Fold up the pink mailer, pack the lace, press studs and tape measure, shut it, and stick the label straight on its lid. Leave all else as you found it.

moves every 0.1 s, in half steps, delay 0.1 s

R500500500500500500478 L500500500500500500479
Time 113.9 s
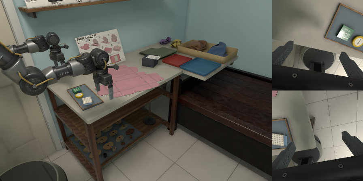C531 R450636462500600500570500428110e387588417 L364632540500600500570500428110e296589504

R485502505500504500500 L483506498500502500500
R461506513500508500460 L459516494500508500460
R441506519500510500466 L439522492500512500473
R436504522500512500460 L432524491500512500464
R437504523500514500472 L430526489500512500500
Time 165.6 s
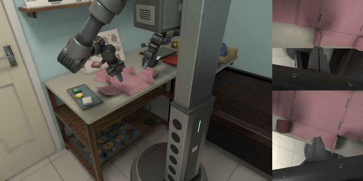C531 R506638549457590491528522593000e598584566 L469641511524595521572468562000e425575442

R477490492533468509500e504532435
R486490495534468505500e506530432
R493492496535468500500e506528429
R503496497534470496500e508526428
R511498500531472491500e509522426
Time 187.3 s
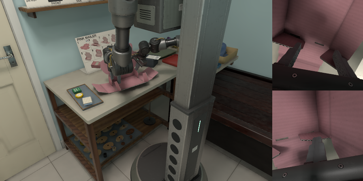C531 R493653579473590533441457569000e584589557 L457655537500600500563500423076e476593464

R504514496 L504450487500506500500
R504516498 L508454471501510501500
L510472454503516503500
R504518498 L512496443503520503500
L511520456501516501500
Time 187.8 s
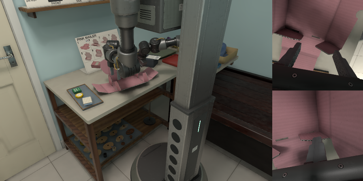C531 R493653579472590533441457569000e584589557 L458644531499600502558502419076e485595461

R503520497 L509536478
L504540496
L501534501
L497524503
L497516503
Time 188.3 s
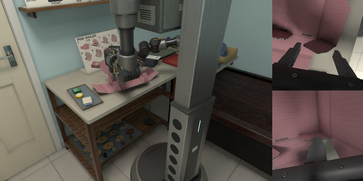C531 R493653579472590533442457569000e584589557 L461652525498600503552503415076e484596453

hold
hold
hold
hold
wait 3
L495500509
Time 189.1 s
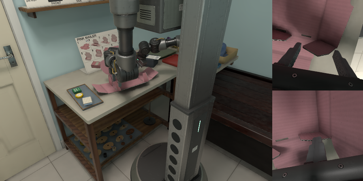C531 R493653579472590533442457569000e584589557 L460653525498600503552503415076e482596452

L489496514
L486494517
L488494516
L486492520
L484492523
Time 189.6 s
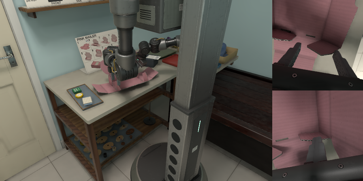C531 R493653579472590533442456569000e584589557 L458652528498600503552503415076e481596455

L482494527
L482496527
L488500519
hold
hold
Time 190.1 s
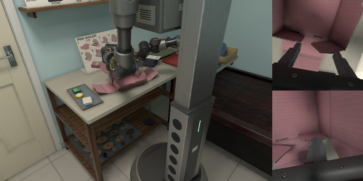C531 R493653579472590533442456569000e584589557 L455650533498600502552503415076e479594461

hold
L496504510
L493506516
L491508519
L489512523
L487514526
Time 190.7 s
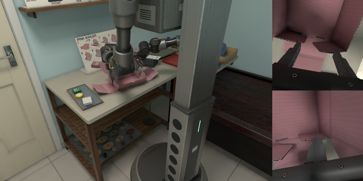C531 R493653579472590533442456568000e584589557 L454651536498600502552503415076e476593464

L487516526
L489518523500500500500
L491518522499500499500
L493520519497500497500
L493518516
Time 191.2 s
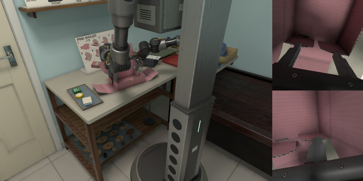C531 R493653579472590533442456568000e584589557 L451652541499600501552501415076e473592469

L496518510
L499516504500500500500
L501514501
hold
hold
R513490495496504499500
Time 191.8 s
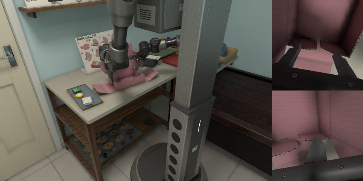C531 R493653579472590533442456568000e584589557 L451653543500600499552499415075e471590472

R522464491494510500500
R530456495490532507500
R535466503485554513500 L501514499500500500500
R541476506482564516500
R543478507482566516500
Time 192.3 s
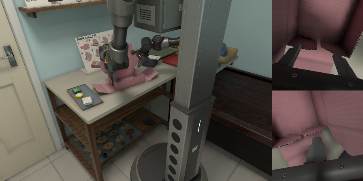C531 R500645579475591533466460585000e591592549 L451653543499600500552501415076e470591472

R541480509484566517500
R540482510484566517500
R543488513482566516500
R546496513483566515500
R554508518483568515500
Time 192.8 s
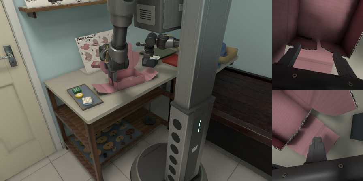C531 R512641581480593531527475593000e597594539 L451653543499600500552501415076e470591472

R563518526485566516500
R565528531484566517500
R563538532484564517500
R553554531486554515500
R542570526489542509500
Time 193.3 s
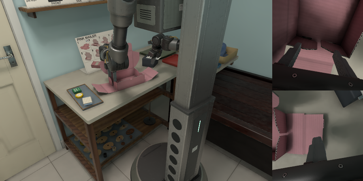C531 R527646587483595528574493567000e597596525 L451653543499600500552501415076e470591472

R523576513496522504500
R509572505
R501546501
hold
hold
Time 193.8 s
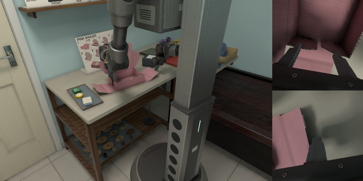C531 R533662590484595527586500552000e591597517 L451653543499600500552501415076e470591471

hold
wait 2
R497502503
R496504504
hold
hold
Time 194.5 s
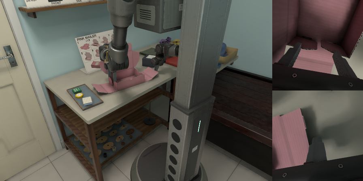C531 R532663590484595527585500552000e590597517 L451653543499600500552501415076e470591471

hold
R490500496499500499500
R481496493
R476480491
R476462488
R470452483
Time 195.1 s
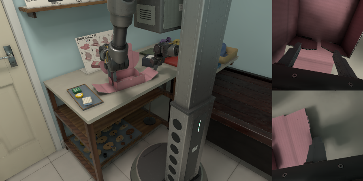C531 R530661589485595526585499552000e590597519 L451653543499600500552501415076e470591471

R467450480500500500514
R464450480500500500507
R460452479499500501520
R454458476
R453462475500498500525
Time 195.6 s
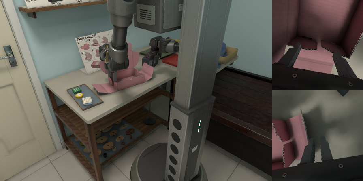C531 R522648584484595526585500552011e593597526 L451653543499600500553501415076e470591472

R448470470
R445482468500500500532
R441490466
R441496466497500500505
R445510468
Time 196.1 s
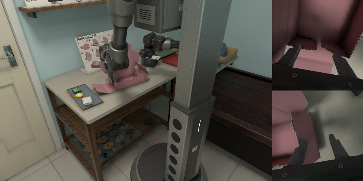C531 R509641576484595527585499552052e589595539 L451653543499600500553501415076e470591471

R452530472500500500500
R463548479
R473560485
R477562489500498497500
R481558493503498494503
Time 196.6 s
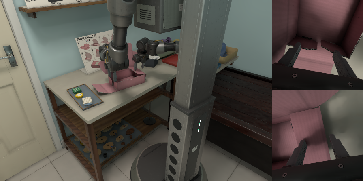C531 R498649569484595527585499552054e579595536 L451653543499600501553501415076e470591471

R490546499504500493503
R502536504503500494492
R507532507
R510530507500500500478
R512524508500500500500
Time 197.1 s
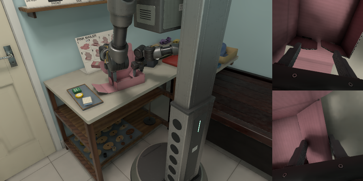C531 R496660569488595529585495552046e574595533 L451653543499600501552501415076e470591472

R510522504499500499490
R507512507499500501489
R506506505496500504490
R507506507495500506490
R507506504496500504490
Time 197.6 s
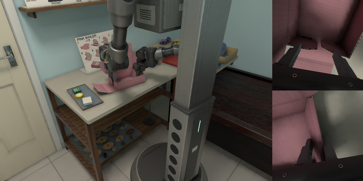C531 R498663570485595527585499552022e576595529 L451653544499600501552501415076e470590472

R504504504500500500490
R503504503503500497491
R504504504503500497492
R503504503501498496493
hold
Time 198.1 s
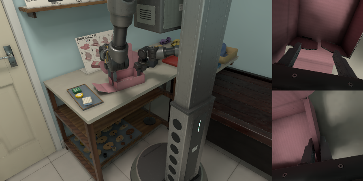C531 R499663570481595525585503552012e578596527 L451653544499600501552501415076e470591472

R499504501501500499495
hold
R499504501499500501500
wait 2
R497506500499500501515
R497510500
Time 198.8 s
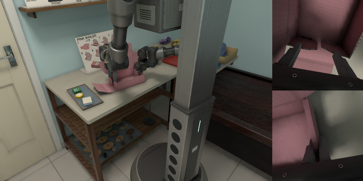C531 R499663571484595526585500552008e578596528 L451653544499600501552501415076e470591472

R497514500
R497514500499500501492
R497510500
R499510501
R499510501
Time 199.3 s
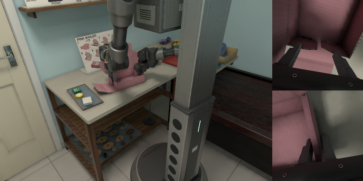C531 R499665570483595526585501552015e577596527 L451653544499600501552501415076e470591472

R497512500 L501514496
hold
hold
hold
R499514501
R500518503
